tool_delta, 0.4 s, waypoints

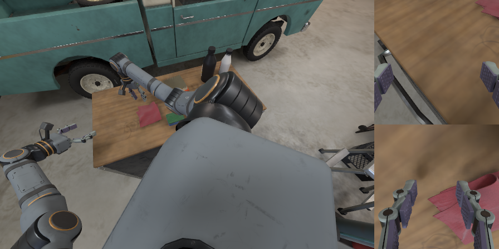R -284 591 494, 6 100 -4, 96 -7 -27, 52. L -493 551 265, 29 55 79, 94 -1 -34, 106. Camera 636, 0 88 47, 100 0 0

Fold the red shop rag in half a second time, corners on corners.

R488502502505508461492 L500500500500499500500
